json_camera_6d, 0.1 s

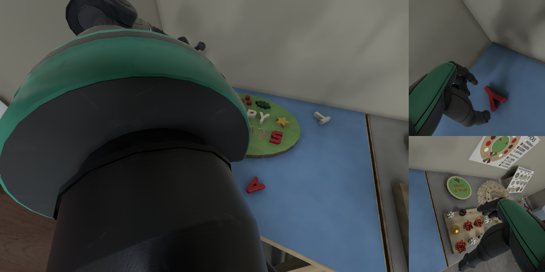R 356 -23 142, 8 66 75, 94 -29 16, 96, tips 15 -12 123, 21 106 124, 4 106 125, -13 107 122, -28 104 102. L -118 -245 834, 8 66 75, 70 50 -51, 37, tips 15 -11 125, 15 -83 126, 6 -43 74, -10 -40 66, -21 -39 60. Base. Head 71 47. Camera 499, -8 -66 -75
{"right": {"position": [0.356, -0.023, 0.142], "rotation": [-0.326, -0.691, 0.645, 0.942, -0.292, 0.164], "gripper": 0.096, "thumb": [0.015, -0.012, 0.123], "index": [0.021, 0.106, 0.124], "middle": [0.004, 0.106, 0.125], "ring": [-0.013, 0.107, 0.122], "little": [-0.028, 0.104, 0.102]}, "left": {"position": [-0.118, -0.245, 0.834], "rotation": [0.711, -0.564, 0.420, 0.699, 0.500, -0.511], "gripper": 0.037, "thumb": [0.015, -0.011, 0.125], "index": [0.015, -0.083, 0.126], "middle": [0.006, -0.043, 0.074], "ring": [-0.010, -0.040, 0.066], "little": [-0.021, -0.039, 0.060]}, "base": [0.000, 0.000, 0.000], "head": [1.239, 0.822]}

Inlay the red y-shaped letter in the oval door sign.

{"right": {"position": [0.356, -0.023, 0.142], "rotation": [-0.326, -0.691, 0.645, 0.942, -0.292, 0.164], "gripper": 0.096, "thumb": [0.015, -0.012, 0.123], "index": [0.021, 0.106, 0.124], "middle": [0.004, 0.106, 0.125], "ring": [-0.013, 0.107, 0.122], "little": [-0.028, 0.104, 0.102]}, "left": {"position": [-0.115, -0.243, 0.840], "rotation": [0.717, -0.560, 0.416, 0.693, 0.505, -0.515], "gripper": 0.040, "thumb": [0.015, -0.008, 0.125], "index": [0.015, -0.086, 0.125], "middle": [0.006, -0.043, 0.074], "ring": [-0.010, -0.040, 0.065], "little": [-0.021, -0.039, 0.060]}, "base": [0.000, 0.000, 0.000], "head": [1.238, 0.821]}
